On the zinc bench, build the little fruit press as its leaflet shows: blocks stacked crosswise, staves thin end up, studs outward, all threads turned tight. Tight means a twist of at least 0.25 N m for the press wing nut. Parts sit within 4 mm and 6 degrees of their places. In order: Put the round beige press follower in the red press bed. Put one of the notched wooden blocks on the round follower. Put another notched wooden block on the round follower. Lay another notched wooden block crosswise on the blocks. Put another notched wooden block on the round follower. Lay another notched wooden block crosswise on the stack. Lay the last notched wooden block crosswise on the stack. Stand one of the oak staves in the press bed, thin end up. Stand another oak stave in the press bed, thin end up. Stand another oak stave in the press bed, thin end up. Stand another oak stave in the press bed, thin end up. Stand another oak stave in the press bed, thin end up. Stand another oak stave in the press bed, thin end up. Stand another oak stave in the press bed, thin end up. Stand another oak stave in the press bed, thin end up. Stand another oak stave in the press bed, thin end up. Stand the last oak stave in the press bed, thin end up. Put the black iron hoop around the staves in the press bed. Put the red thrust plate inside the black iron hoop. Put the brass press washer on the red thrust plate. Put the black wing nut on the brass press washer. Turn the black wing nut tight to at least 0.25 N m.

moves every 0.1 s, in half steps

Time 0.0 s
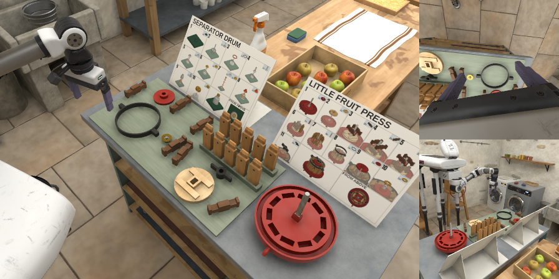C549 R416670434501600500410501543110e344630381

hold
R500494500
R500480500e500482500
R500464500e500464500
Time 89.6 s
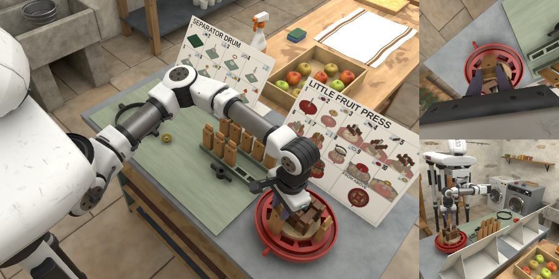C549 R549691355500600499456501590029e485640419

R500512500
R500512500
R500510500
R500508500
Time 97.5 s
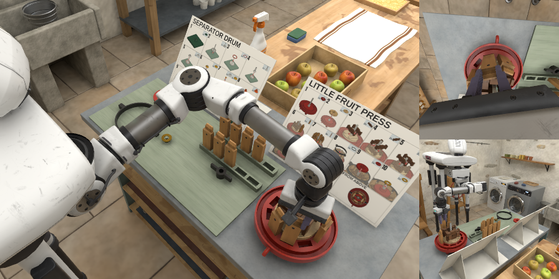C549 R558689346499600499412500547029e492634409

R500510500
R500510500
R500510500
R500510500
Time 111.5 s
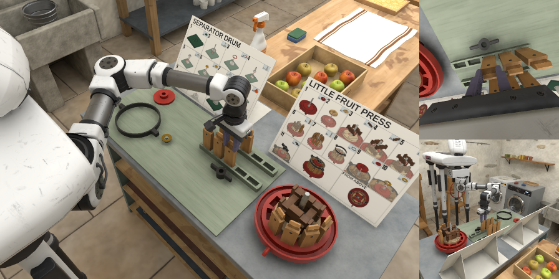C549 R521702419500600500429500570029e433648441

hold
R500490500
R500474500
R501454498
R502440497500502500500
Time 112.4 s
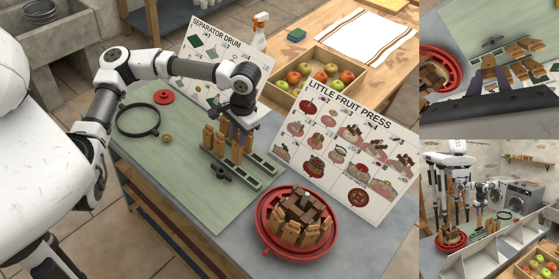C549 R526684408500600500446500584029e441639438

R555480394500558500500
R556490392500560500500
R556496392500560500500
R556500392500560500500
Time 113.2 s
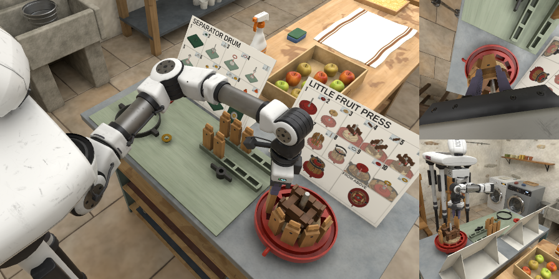C549 R547684368500600500517500599029e477639424

R505524494
hold
hold
hold
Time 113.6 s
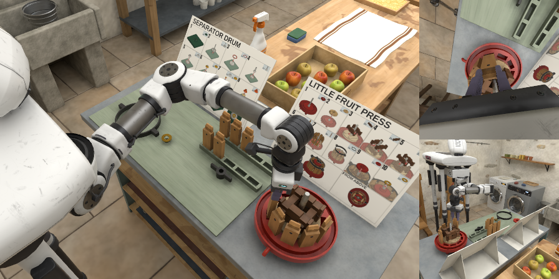C549 R547687367500600499517500598029e478641424

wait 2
R500502500
R500506500
R500510500
R500510500
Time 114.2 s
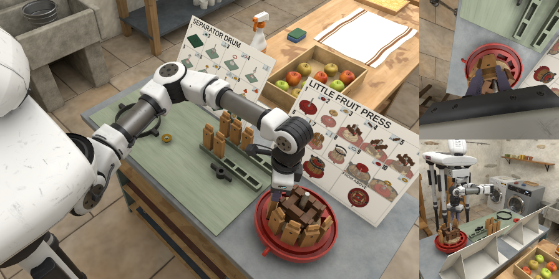C549 R547688367500600500517500598029e478641424

R500510500
R500510500
R500510500
R500510500
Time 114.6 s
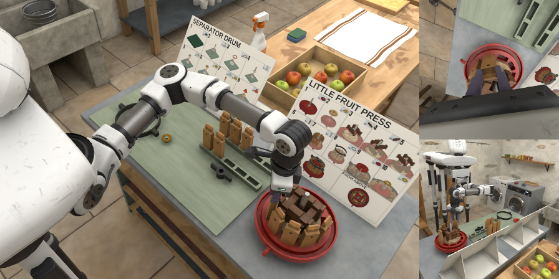C549 R547690367500600500517500598029e478643424

R500512500
R500512500
R500510500
R500508500
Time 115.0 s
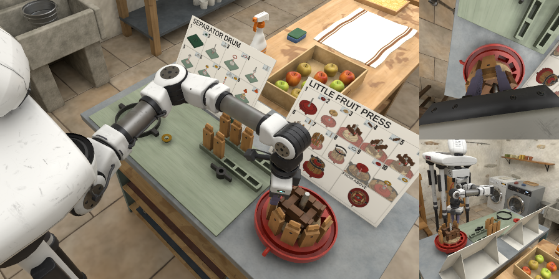C549 R547693367500600500517500598029e478644425

R500510500
R500510500
R500510500
R500510500
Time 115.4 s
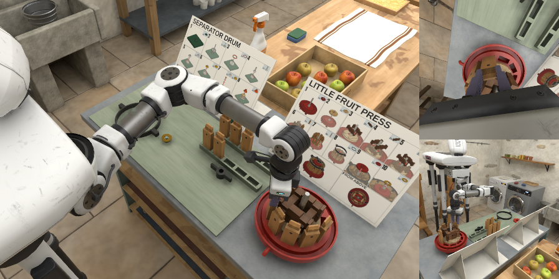C549 R547695367500600500517500598029e478645425

R498508499
hold
R500500500
R500500500500500500500
hold
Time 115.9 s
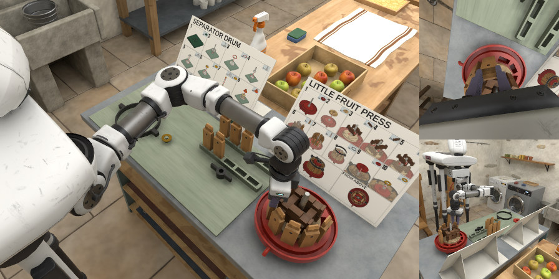C549 R547696367500600500517500598029e478645425

R500500500500500500510
R500500500500500500508
hold
hold
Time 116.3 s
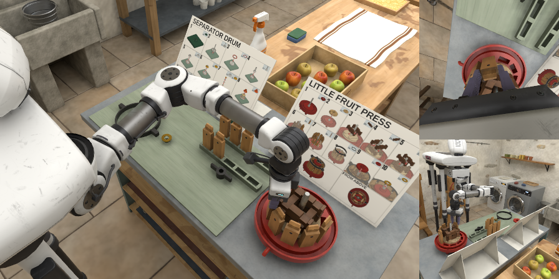C549 R547696367500600500517500598039e478645425

hold
hold
R500490500
R500472500
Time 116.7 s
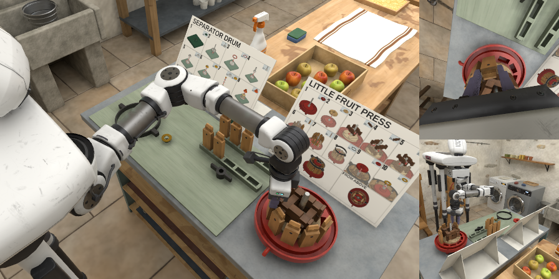C549 R547694367500600500517500598037e478645425

R497458510500498500500
R496452526500496500500
R490458557500484500500
R484474593500464500500
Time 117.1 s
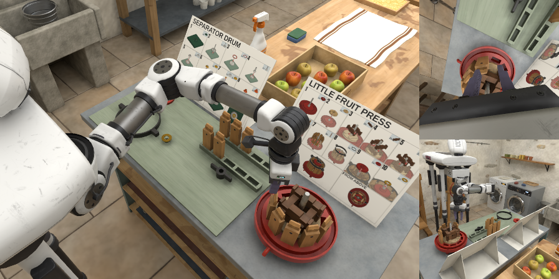C549 R546685375501600500509500600037e474640426

R478488618500450500500
R478494625500444500500
R478498625500442500500
R478500625500442500500
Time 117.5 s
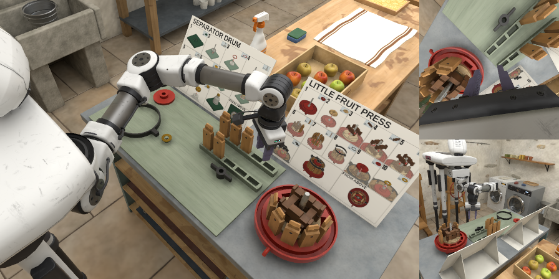C549 R541684402501600500468501595037e459640434

R478504625500444500500
R478508625500444500500
R480516616500450500500
R482526603500460500500
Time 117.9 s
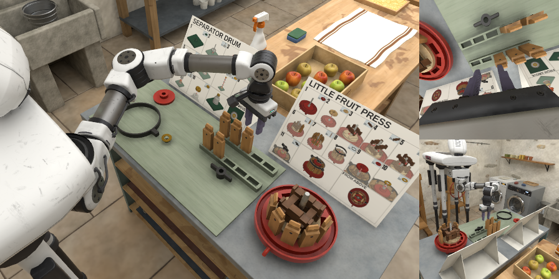C549 R537687427501600499435501576037e448641437

R487538572502474501500
R494548532
R500548507500498500500
R500544500
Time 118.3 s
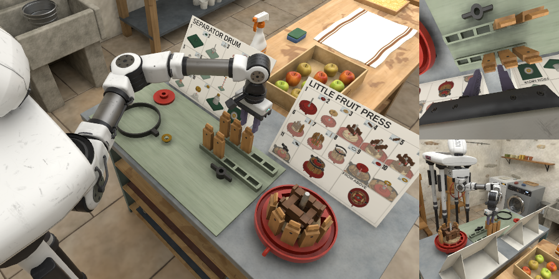C549 R536696434500600499429501570037e445645439

R500538500
R501532498
R501522498
hold
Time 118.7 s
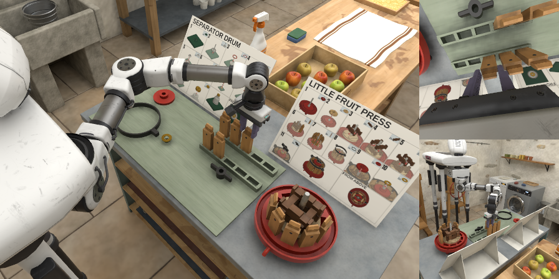C549 R536702434500600499429501570037e445648439

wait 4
R500500500500500500463
hold
hold
hold
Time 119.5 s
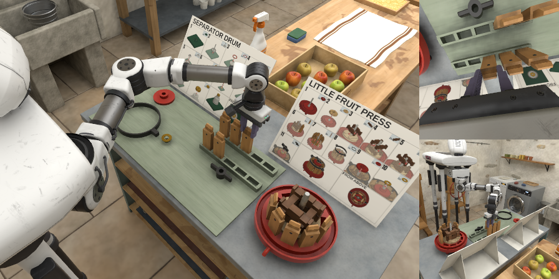C549 R536702434500600499429501570030e445648439

hold
hold
R500490500
R500470500
R500448500
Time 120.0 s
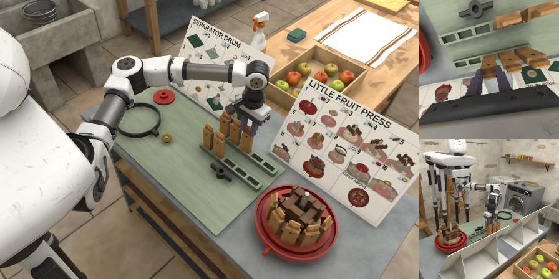C549 R536699434501600499429501570029e445647439

R498430499500498500500
R504410495500488500500
R507390490502474501500
R516378482502460501500
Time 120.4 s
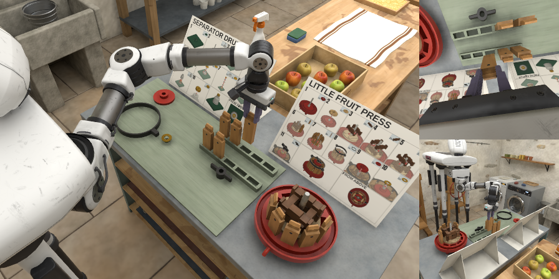C549 R537681433500600500423501563029e447637437

R525376469500448500500
R539384457500442500500
R552396446500440500500
R567412435500440500500
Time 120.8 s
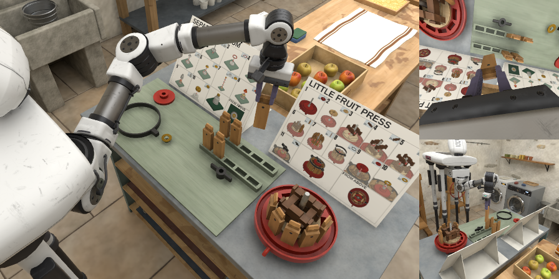C549 R544656424500600500404500528029e457623429

R579430426500440500500
R588448420501440498500
R593464417501440498500
R596476412501440498500
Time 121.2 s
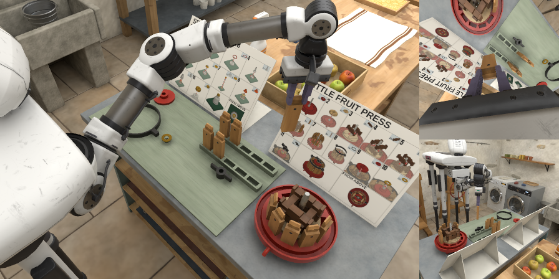C549 R562644408500600499401500484029e477615414

R593488407501440498500
R586496399501440498500
R573498393501440498500
R558506386501442498500
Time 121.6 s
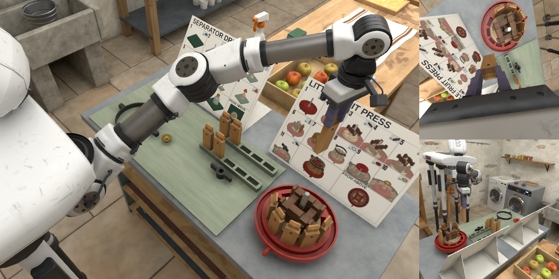C549 R580642386500600499418500443029e495615394

R543522383501442498500
R528552397500442500500
R515588422500442500500
R507616450498442499500
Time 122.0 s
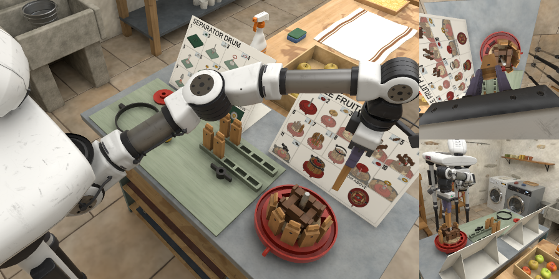C549 R586652364500600500449500414029e502619386

R502628470498444499500
R500624483498454499500
R500614493498468499500
R500590497498482499500
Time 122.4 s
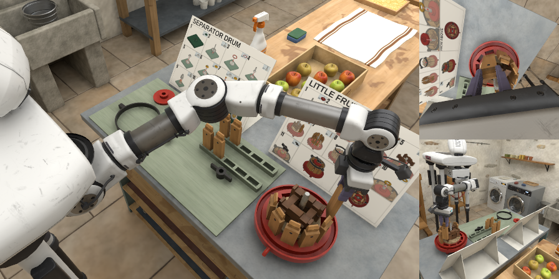C549 R587678360500600500480500402029e502628393

R498562499
R498534499
hold
hold
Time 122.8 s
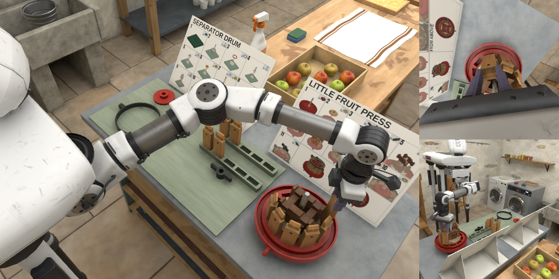C549 R586687360501600499483499401029e502632395

hold
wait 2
R500502500
R502508501502502501500
R502512501
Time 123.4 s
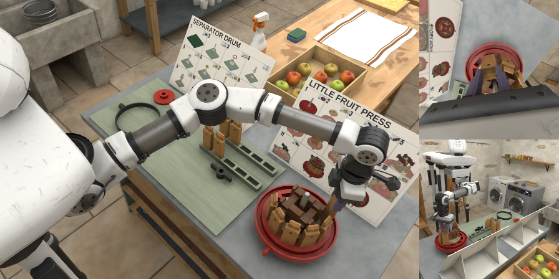C549 R586688360500600500482500402029e502632395

R501512498
R501510498
R500510500
R500512500
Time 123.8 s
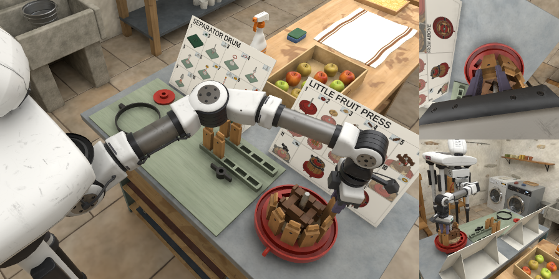C549 R587690360500600500482500402029e503633395

R500512500
R500512500
R500510500
R500510500
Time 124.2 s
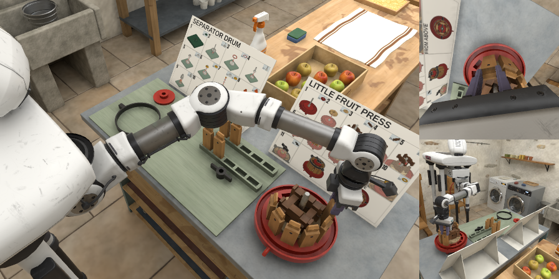C549 R587693360500600500482500402029e503634395

R500510500
R500512500
R500512500
R500510500
